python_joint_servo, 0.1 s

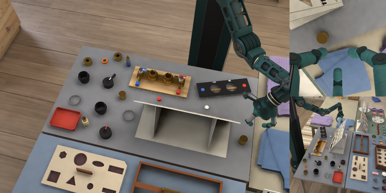R joints -51 47 61 -42 -106 -101, 472 364 144, 0 -1 -100, -75 66 0, 44, tips 0 -30 152, 26 15 152, -26 15 152. Torso joints 715. Base. Camera 1197 227 1321, -46 -25 -85, -43 90 -3
arm.servo_j([-0.882, 0.827, 1.071, -0.732, -1.847, -1.764])
arm.gripper.move(0.044)
arm.move_thumb(0.000, -0.030, 0.152)
arm.move_index(0.026, 0.015, 0.152)
arm.move_middle(-0.026, 0.015, 0.152)
torso.move(0.715)
base.move(0.000, 0.000, 0.000)

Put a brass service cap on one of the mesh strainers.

arm.servo_j([-0.882, 0.831, 1.076, -0.733, -1.854, -1.771])
torso.move(0.688)
